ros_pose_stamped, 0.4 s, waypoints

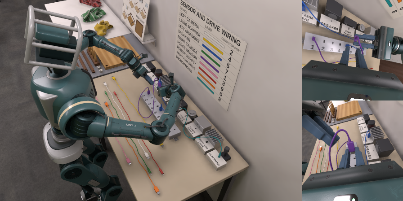R 546 38 185, -1 86 -50, 100 1 -1, 16. L 503 73 217, 49 -44 -75, -6 -88 48, 19. Base. Camera -12 -936 1167, 33 64 -70, 89 -46 0
right_pose: {position: {x: 0.5462, y: 0.0383, z: 0.1848}, orientation: {x: -0.614, y: -0.612, z: -0.347, w: 0.358}}
right_gripper: {position: 0.0160}
left_pose: {position: {x: 0.5025, y: 0.0725, z: 0.2167}, orientation: {x: 0.936, y: 0.035, z: 0.250, w: 0.247}}
left_gripper: {position: 0.0189}
base: {forward: 0.0000, left: 0.0000, turn_left: 0.000}

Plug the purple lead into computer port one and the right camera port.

right_pose: {position: {x: 0.5464, y: 0.0400, z: 0.1850}, orientation: {x: -0.614, y: -0.612, z: -0.348, w: 0.357}}
right_gripper: {position: 0.0000}
left_pose: {position: {x: 0.5015, y: 0.0687, z: 0.2179}, orientation: {x: 0.934, y: 0.061, z: 0.250, w: 0.248}}
left_gripper: {position: 0.0190}
